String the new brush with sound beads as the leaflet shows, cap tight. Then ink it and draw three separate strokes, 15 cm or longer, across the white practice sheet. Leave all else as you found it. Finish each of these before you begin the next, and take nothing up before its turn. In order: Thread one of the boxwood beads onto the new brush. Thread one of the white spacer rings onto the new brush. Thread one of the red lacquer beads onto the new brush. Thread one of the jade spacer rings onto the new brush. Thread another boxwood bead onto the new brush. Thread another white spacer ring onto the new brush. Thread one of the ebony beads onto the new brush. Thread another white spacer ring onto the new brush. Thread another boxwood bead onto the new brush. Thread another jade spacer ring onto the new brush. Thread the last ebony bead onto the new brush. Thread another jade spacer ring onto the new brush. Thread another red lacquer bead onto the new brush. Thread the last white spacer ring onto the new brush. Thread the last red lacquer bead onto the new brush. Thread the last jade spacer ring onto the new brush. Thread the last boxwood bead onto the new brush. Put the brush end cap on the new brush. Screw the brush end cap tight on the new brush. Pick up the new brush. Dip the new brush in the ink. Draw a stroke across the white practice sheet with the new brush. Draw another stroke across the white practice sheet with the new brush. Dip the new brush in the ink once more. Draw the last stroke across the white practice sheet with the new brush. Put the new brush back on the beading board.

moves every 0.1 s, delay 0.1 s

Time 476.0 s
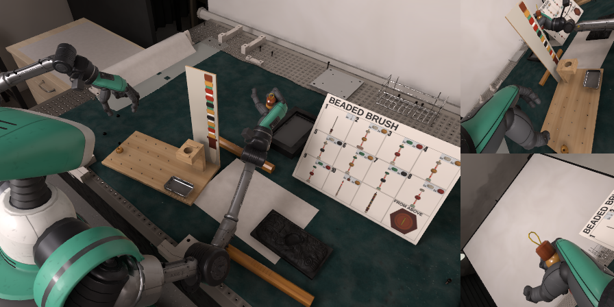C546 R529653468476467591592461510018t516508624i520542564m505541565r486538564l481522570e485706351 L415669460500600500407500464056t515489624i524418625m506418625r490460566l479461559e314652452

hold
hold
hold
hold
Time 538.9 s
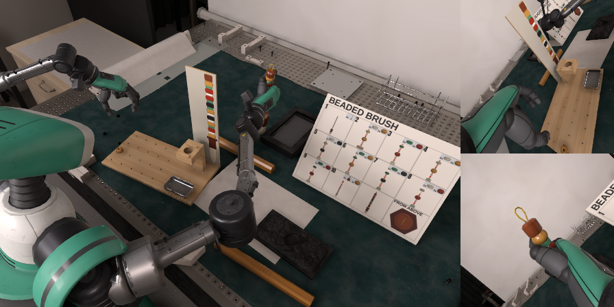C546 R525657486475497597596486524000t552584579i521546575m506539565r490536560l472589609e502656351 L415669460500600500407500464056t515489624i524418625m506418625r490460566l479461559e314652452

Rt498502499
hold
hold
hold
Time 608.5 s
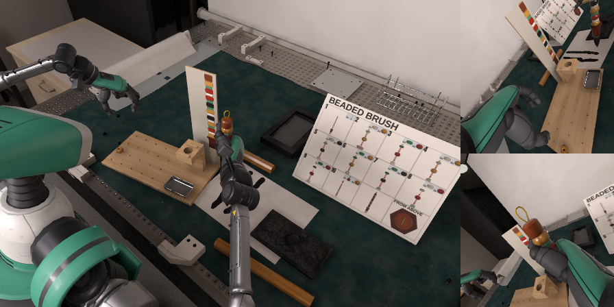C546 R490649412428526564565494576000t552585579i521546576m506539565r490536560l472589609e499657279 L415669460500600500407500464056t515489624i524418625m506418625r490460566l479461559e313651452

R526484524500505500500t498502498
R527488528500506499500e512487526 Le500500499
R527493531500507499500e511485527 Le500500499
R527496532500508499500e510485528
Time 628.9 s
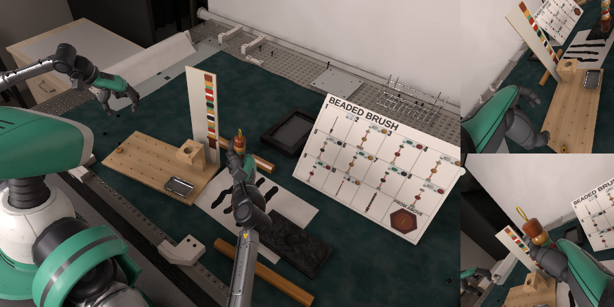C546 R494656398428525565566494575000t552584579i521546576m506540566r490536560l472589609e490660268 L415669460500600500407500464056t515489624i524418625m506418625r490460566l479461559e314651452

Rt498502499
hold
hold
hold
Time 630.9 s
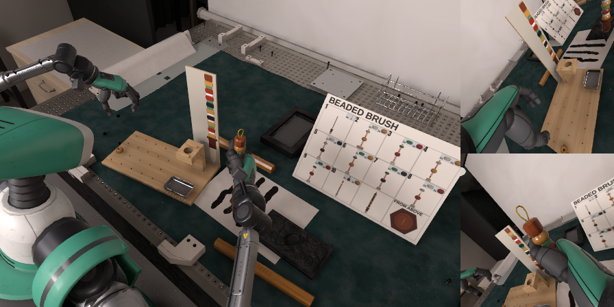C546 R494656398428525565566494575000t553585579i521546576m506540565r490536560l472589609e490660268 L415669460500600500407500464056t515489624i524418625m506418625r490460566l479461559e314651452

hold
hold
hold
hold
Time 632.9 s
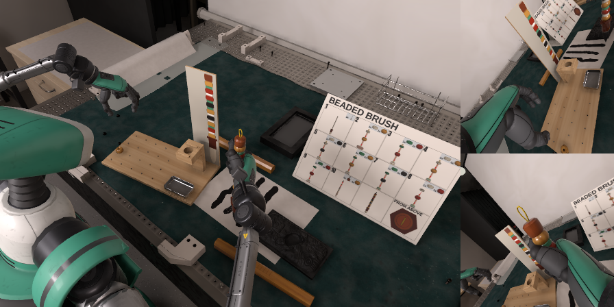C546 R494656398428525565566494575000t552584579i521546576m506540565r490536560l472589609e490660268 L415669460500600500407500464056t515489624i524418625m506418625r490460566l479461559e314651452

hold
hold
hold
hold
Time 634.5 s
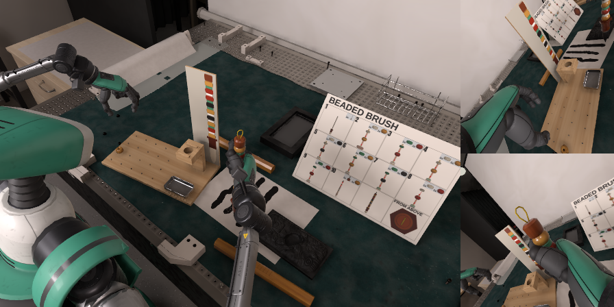C546 R494656398428525565566494575000t553584579i521546575m505539566r490536560l472589609e490660268 L415669460500600500407500464056t515489624i524418625m506418625r490460566l479461559e314651452

Rt497502499
hold
Rr499503497
hold
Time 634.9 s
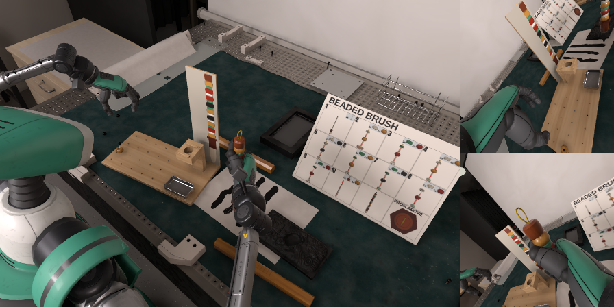C546 R494656398428525565566494575000t552584580i521546575m505539566r490536560l472589609e490660268 L415669460500600500407500464056t515489624i524418625m506418625r490460566l479461559e314651452

Rt498502497
Rt498503497
hold
Rr501503496
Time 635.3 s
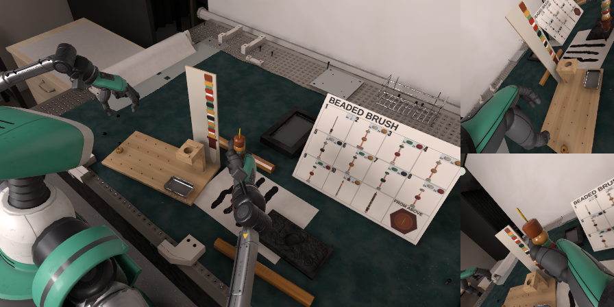C546 R494656398428525565566494575000t552584579i521546576m506539565r490536561l472589609e490660268 L415669460500600500407500464056t515489624i524418625m506418625r490460566l479461559e314651452

hold
Rt498502499r500503497
Rt498502499
hold
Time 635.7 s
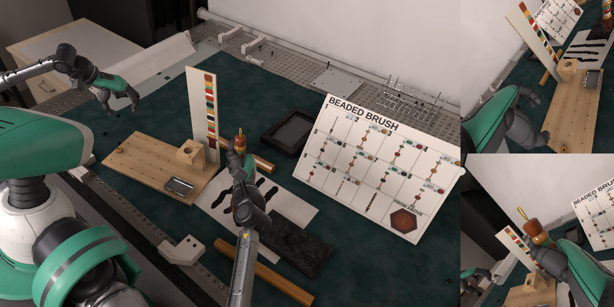C546 R494656398428525565566494575000t552584580i521546576m506539565r490536560l472589609e490660268 L415669460500600500407500464056t515489624i524418625m506418625r490460566l479461559e314651452

Rt498502498
hold
R499494499
R499488499
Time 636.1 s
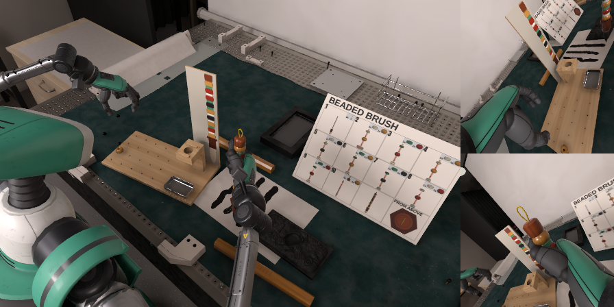C546 R494655398428525565566494575000t553584579i521546576m506539565r490536560l472589609e490660268 L416669460500600500407500464056t515489624i524418625m506418625r490460566l479461559e314651452

R498481500499499499500
R497477502499498499500
R496470503500497499500
R495465504500497499500
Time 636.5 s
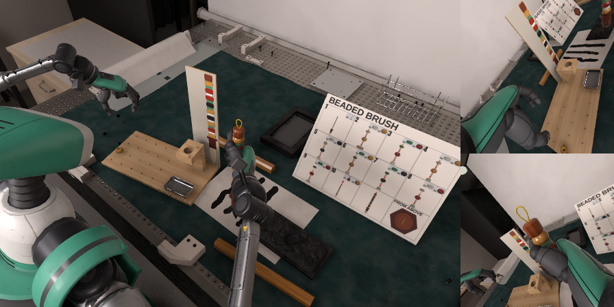C546 R493647399427526563564494577000t552584579i521546575m506539565r490536560l472589609e493659270 L415669460500600500407500464056t515489624i524418625m506418625r490460566l479461559e314651452

R492463507500496500500
R489464510500495500500
R485468514500495499500
R482473517500495499500e514489524 Le500500499
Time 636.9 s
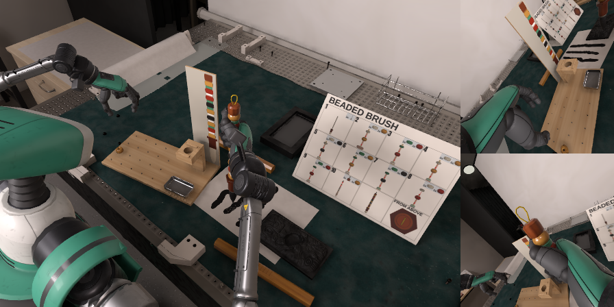C546 R487632404422526557558494581000t553584580i521546575m506539566r490536560l472589609e498657278 L415669460500600500407500464056t515489624i524418625m506418625r490460566l479461559e314651452

R479477521500495500500e513487526 Le500500499
R476480524500496500500e513487528
R475485527500496499500e512487530 Le500501499
R476486527500496499500
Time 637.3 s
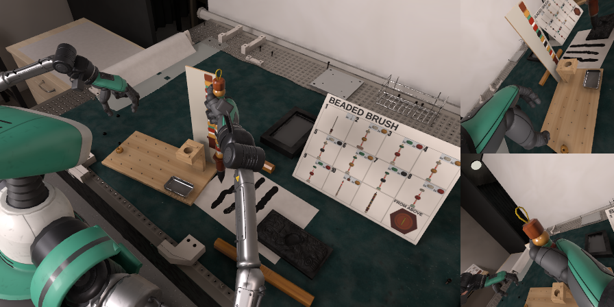C546 R479625412419527552553494585000t553584580i521546575m505539566r490536561l472589609e504652289 L415669460500600500407500464056t515489624i524418625m506418625r490460566l479461559e314651452

R475487527500495500500t497502498
R474487526500495500500
R473487526500496499500t497503497
R473489525500496499500e502484530
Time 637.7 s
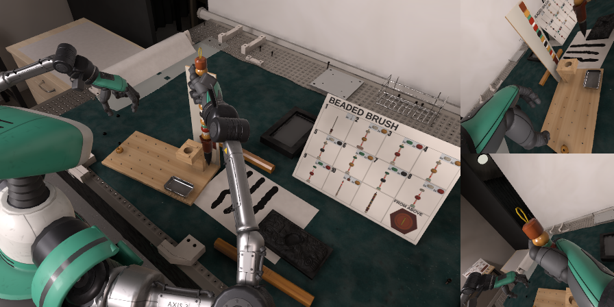C546 R469620423416527547547494588000t552584580i521546575m506539565r490536560l472589609e507646303 L416669460500600500407500464056t515489624i524418625m506418625r490460566l479461559e314651452

R475492526500496500500e501485530
R478495528500496500500t498502498e500488532
R479495529500496500500t498502498e499488533 Le499496499
R479499529500497499500t498502499
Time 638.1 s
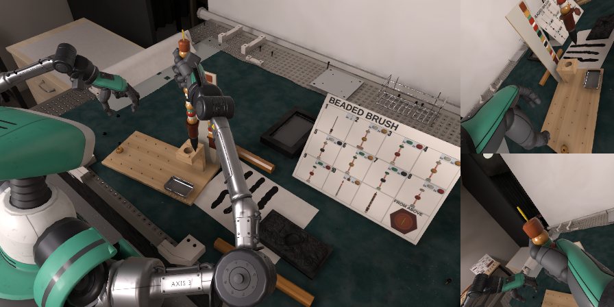C546 R458617436412527540540495591000t553584579i521546576m505539566r490536560l472589609e508641316 L416668460500600500407500464056t515489624i524418625m506418625r490460566l479461559e314652452

R481503526501498499500t498502499
R484511523
R491515516
R497517508
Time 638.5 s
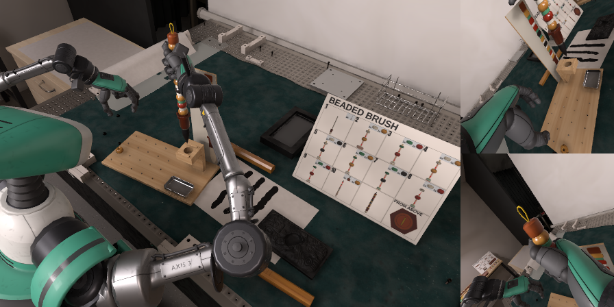C546 R452622444412527539539494592000t553584580i521546576m506539566r490536561l472589609e507640326 L415669460500600500407500464056t515489624i524418625m506418625r490460566l479461559e314651452

R500514502r500503497
R499510500
R499505500r500503497
hold
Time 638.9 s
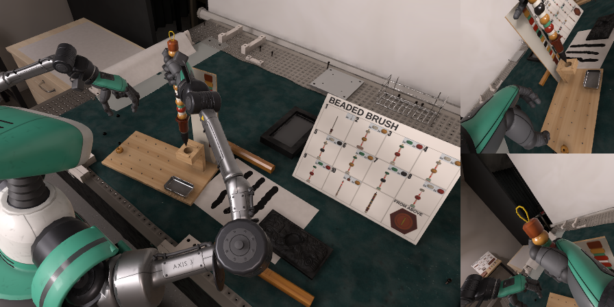C546 R452625445412527539539494592000t553584580i521546576m506539566r490536561l472589609e507641326 L415669460500600500407500464056t515489624i524418625m506418625r490460566l479461559e314651452

Rr500503496
Rr500502496
hold
hold
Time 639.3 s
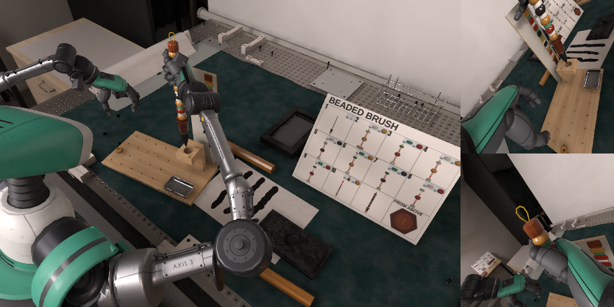C546 R452625445412527539539494592000t553584580i521546576m506539566r491534562l472589609e507641326 L415669460500600500407500464056t515489624i524418625m506418625r490460566l479461559e314651452

Rt497502498r499503497
hold
hold
Rr500503497
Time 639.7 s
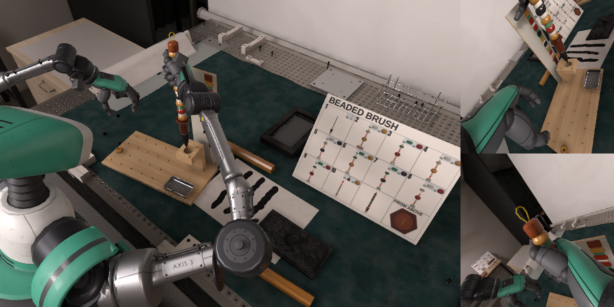C546 R452626445412527539539494592000t552584580i521546575m506539566r490534562l472589609e507641326 L415669460500600500407500464056t515489624i524418625m506418625r490460566l479461559e314651452

Rr500503497
Rr500503497
hold
hold
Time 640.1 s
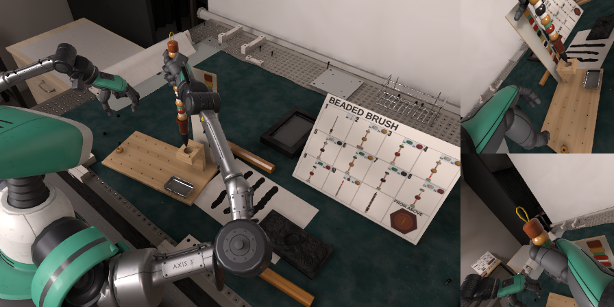C546 R452625445412527539539494592000t552584580i521546576m506539566r490534562l472589609e507641326 L415669460500600500407500464056t515489624i524418625m506418625r490460566l479461559e314651452

Rr500503497
Rr500503497
hold
hold
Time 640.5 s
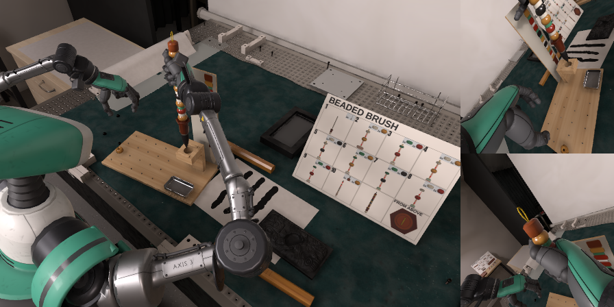C546 R452626445412527539539494592000t552584580i521547576m506539565r491535562l472589609e507641326 L415669460500600500407500464056t515489624i524418625m506418625r490460566l479461559e314651452

Rr500502496
Rr500502496
hold
Rr499503497
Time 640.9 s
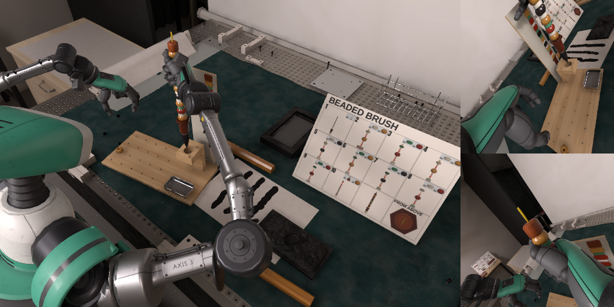C546 R452625445412527539539494592000t551584580i521546576m506539565r491535561l472589609e507641326 L415669460500600500407500464056t515489624i524418625m506418625r490460566l479461559e314651452

Rr499503497
hold
hold
hold
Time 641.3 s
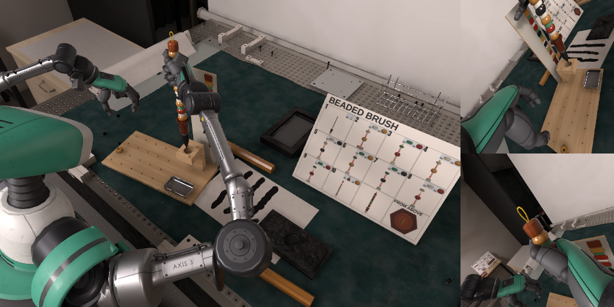C546 R452625445412527539539494592000t551584579i521546576m506539565r490535561l472589609e507641326 L415669460500600500407500464056t515489624i524418625m506418625r490460566l479461559e314651452

Rr500503496
hold
hold
hold
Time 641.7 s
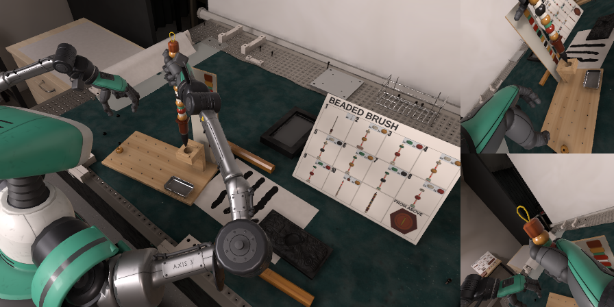C546 R452625445412527539539494592000t552584580i521546576m506539566r490535561l472589609e507641326 L415669460500600500407500464056t515489624i524418625m506418625r490460566l479461559e314651452

hold
Rr500503497
hold
Rt498503497
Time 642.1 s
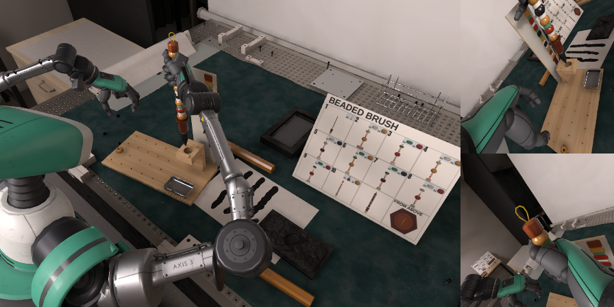C546 R452626445412527539539494592000t552584580i521546576m506539566r490535562l472589609e507641326 L415669460500600500407500464056t515489624i524418625m506418625r490460566l479461559e314651452

hold
Rr500502496
Rt498503497r500502496
R501503499t498502499
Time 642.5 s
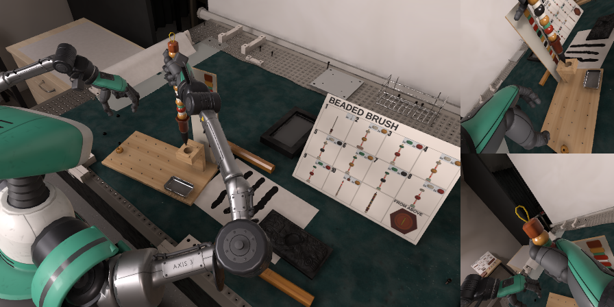C546 R452626445412527539539494592000t553585578i521546575m506539566r490535561l472589609e507641326 L415669460500600500407500464056t515489624i524418625m506418625r490460566l479461559e314651452

R502507499
R502512499
R501515498
R499518498r500503497
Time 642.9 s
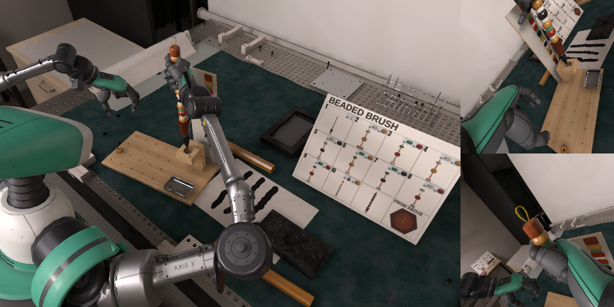C546 R453631444412527539539494592000t553584579i521546575m506539565r490535561l472589609e508644325 L415669460500600500407500464056t515489624i524418625m506418625r490460566l479461559e314651452

R499518500
R499518500t497502499e501503498
R499518500
R500516499
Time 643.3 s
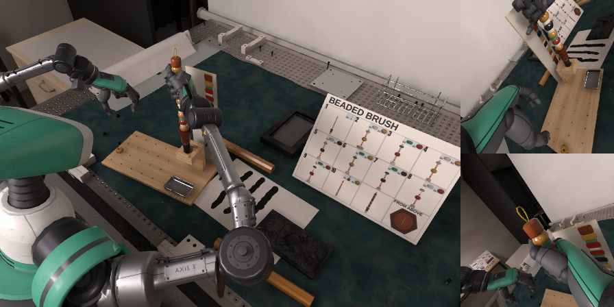C546 R453639445412527539539494592000t552584580i521546576m506539565r490535562l472589609e509646324 L415669460500600500407500464056t515489624i524418625m506418625r490460566l479461559e314652452

R499510499t498502498
R500505499
Rt498502497r500503496
R500500500t497503496r501503496
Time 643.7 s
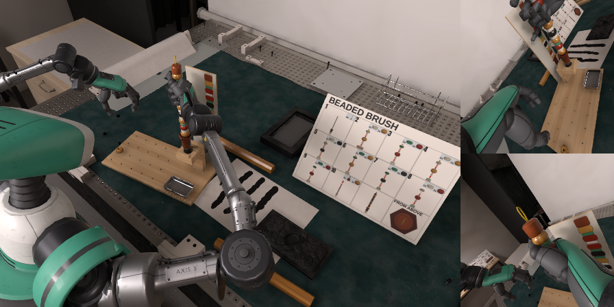C546 R452641444412527539539493592000t552584580i521546576m506539565r490535561l472589609e509648323 L415669460500600500407500464056t515489624i524418625m506418625r490460566l479461559e314652452

Rr500503496
Rt498503498r500503497
R500498499t498502498r499503496
Rr499502496
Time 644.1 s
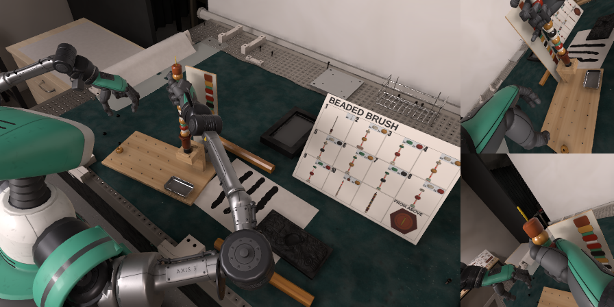C546 R452641444412527539539494592000t552585579i521546576m506539565r491535562l472589609e509648323 L415669460500600500407500464056t515489624i524418625m506418625r490460566l479461559e314652452

hold
Rt498502499
Rr500503497
Rt498502499
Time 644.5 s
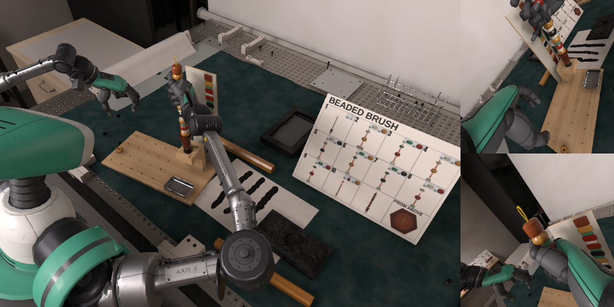C546 R453641444412527539539494592000t552584579i521546576m506539565r490535561l472589609e509648323 L415669460500600500407500464056t515489624i524418625m506418625r490460566l479461559e314652452

hold
Rr501503497
hold
Rr500503496
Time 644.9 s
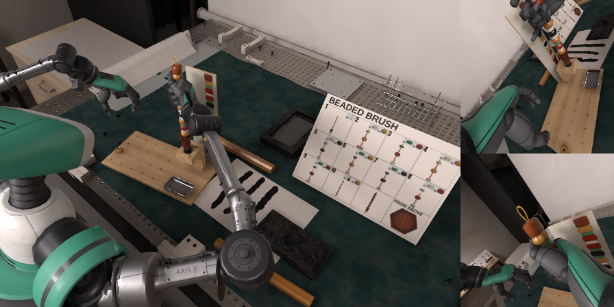C546 R453641444412528539539494592000t553584580i521546576m506539566r491535563l472589609e509648323 L415669460500600500407500464056t515489624i524418625m506418625r490460566l478461559e314652452

Rr500502495
hold
hold
Rr500503497
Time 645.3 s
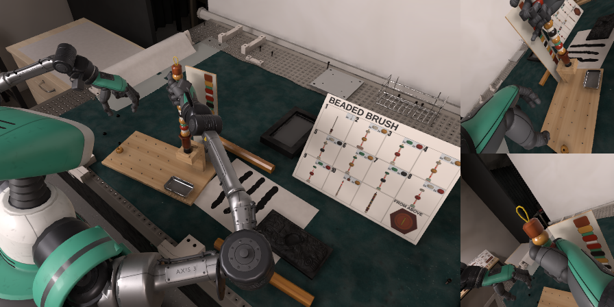C546 R453641444412527539539494592000t552584579i521546576m506539566r490535560l472589609e509648323 L415669460500600500407500464056t515489624i524418625m506418625r490460566l479461559e314652452

hold
hold
Rr500503498
hold
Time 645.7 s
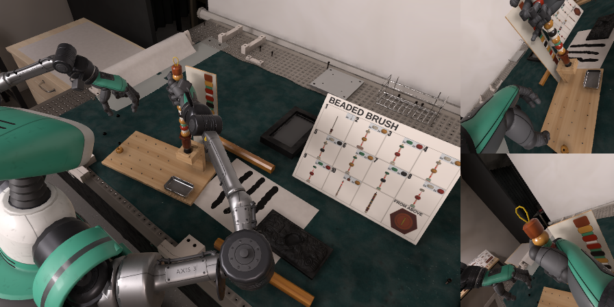C546 R453641444412527539539494592000t553584580i521546576m506539566r490535561l472589609e509648323 L415669460500600500407500464056t515489624i524418625m506418625r490460566l479461559e314652452

hold
Rt497504496r500503497
Rt497503497
Rt498502499r499503496
